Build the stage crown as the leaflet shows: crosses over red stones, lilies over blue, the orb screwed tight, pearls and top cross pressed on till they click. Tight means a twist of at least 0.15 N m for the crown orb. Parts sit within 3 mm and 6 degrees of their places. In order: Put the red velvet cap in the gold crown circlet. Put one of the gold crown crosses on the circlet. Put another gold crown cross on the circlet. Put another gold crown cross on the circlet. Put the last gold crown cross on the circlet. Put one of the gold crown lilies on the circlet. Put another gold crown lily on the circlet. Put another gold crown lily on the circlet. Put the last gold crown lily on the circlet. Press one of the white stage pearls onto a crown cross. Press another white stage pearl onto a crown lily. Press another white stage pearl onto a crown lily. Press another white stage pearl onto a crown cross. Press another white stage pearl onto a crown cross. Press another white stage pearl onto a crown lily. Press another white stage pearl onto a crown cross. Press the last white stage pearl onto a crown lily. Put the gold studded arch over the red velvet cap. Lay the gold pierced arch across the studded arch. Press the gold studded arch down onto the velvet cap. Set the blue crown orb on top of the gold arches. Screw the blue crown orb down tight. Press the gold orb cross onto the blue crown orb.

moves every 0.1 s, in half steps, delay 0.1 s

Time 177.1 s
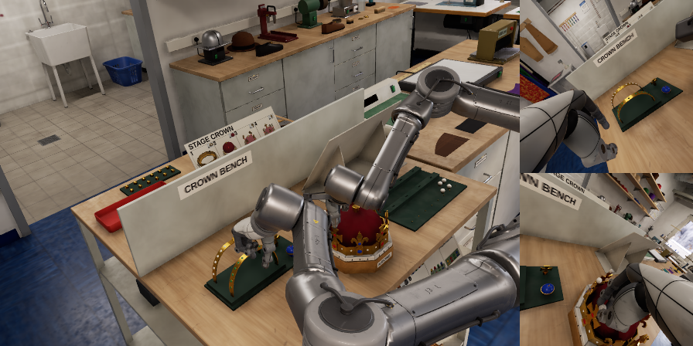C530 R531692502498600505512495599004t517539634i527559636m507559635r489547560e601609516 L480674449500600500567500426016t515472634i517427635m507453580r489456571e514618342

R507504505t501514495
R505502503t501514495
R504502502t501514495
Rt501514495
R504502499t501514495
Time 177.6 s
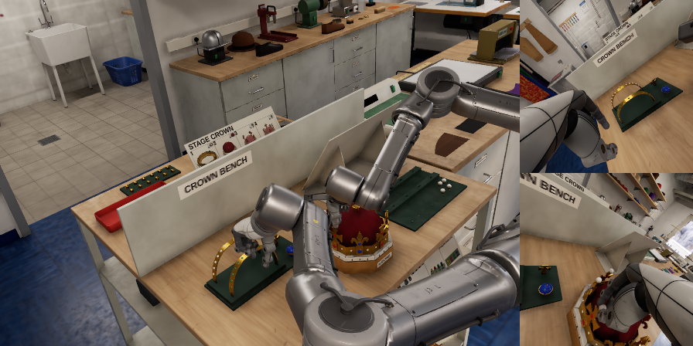C530 R532693503498600505512495599004t517539634i526559636m507559635r489547560e601609517 L480674449500600500567500426016t515472634i517427635m507453580r489456571e514618342

Rt501514496
R503500500t501514496
Rt501514495m500499499
Rt501514495
Rt501514495
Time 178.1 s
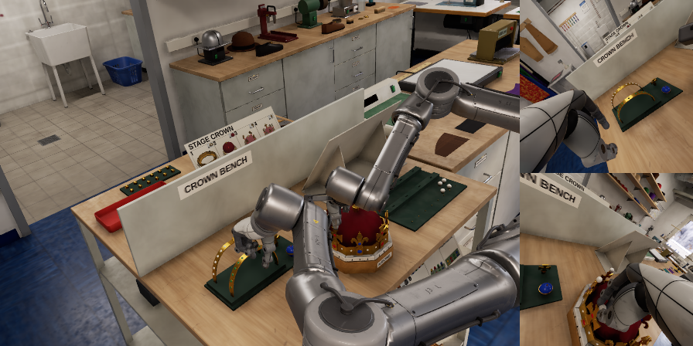C530 R532694503498600505512495599004t517539634i526559636m507559635r489547560e601610517 L480674449500600500567500426016t515472634i517427635m507453580r489456571e514618342

R504500499t501513496
R504504499t501513496
R503506500t501513495
R502506499t501514495
Rt501514495m500499500
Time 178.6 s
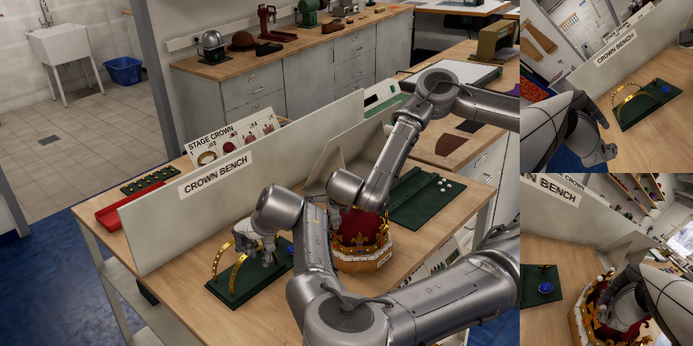C530 R532694503498600505512495599004t517539634i526559636m507559634r489547560e601610517 L480674449500600500567500426016t515472634i517427635m507453580r489456571e514618342

Rt501514495
Rt501514495
Rt501514496
Rt500510497i497491496
Rt500504499i499497499
R503500500t500500499i500501500m500501500
hold
Rt500499500m500502500
Ri500501500m500502500
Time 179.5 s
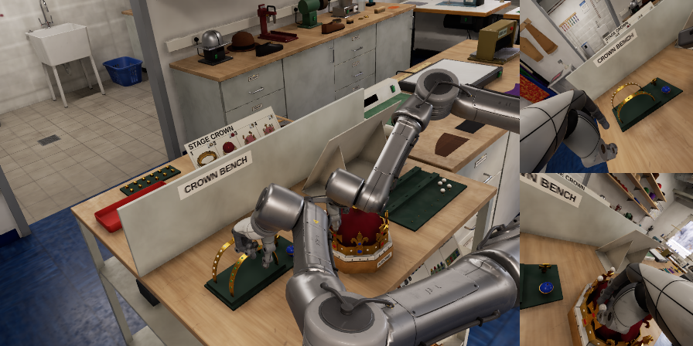C530 R532695503498600505512495599007t516537634i527561636m507559634r489547560e600611517 L480674449500600500567500426016t515472634i517427635m507453580r489456571e514619342

Rt500497500i500503500m500504501
Rt499495500i500508499m500510501r500499503
Rt499495500i499508499m500509501r500497506
R504482499t500498500i499504500m500505500r500497507
R504458499r500498507e503474495
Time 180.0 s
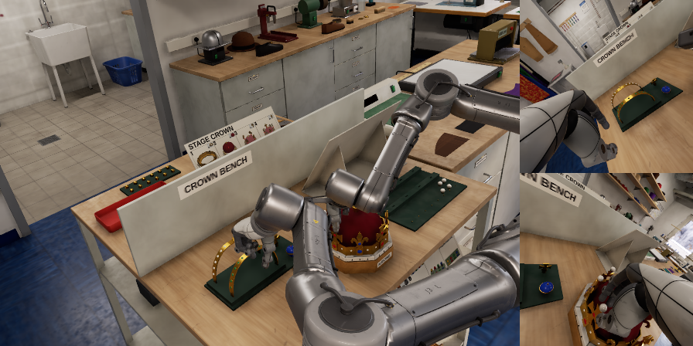C530 R532695503498600505512495599021t515532634i526569635m507569635r489544565e600611517 L480674449500600500567500426016t515472634i517427635m507453580r489456571e514618342

R514438507500496500500m500499500e517454504
R528424518500492500500r500500503
R550438534499488498500
R573474551499482498500
R583506560499480498500
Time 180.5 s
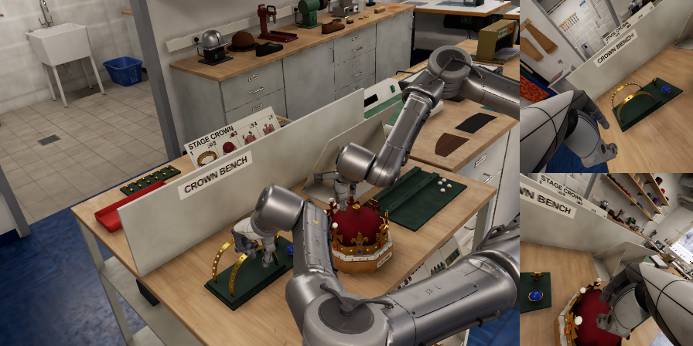C530 R539680508498600505504495600020t516532634i526569635m507568635r489543571e608599522 L480674449500600500567500426016t515472634i517427635m507453580r489456571e514618342

R586522561499482498500
R585526559499484498500e574498565
R585528559499484498500
R586528558499482498500
R586528558499482498500
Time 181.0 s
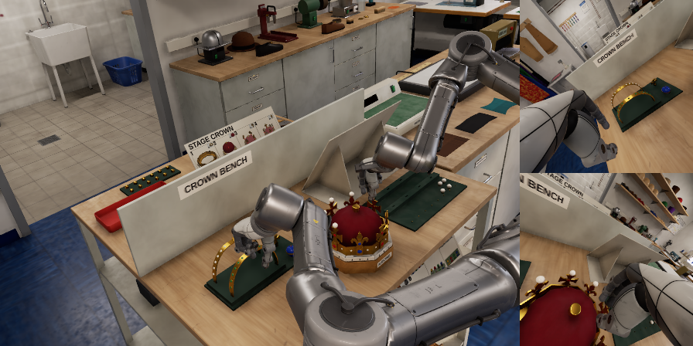C530 R562686525498600504486496599020t516532634i526569635m507568635r489543571e629597542 L480674449500600500567500426016t515472634i517427635m507453580r489456571e514618342

R585526559499484498500e592512553
R585528559499484498500e594514546
R585528559499484498500e602520542
R585528559499484498500e608522537
R585528559499482498500e613524530
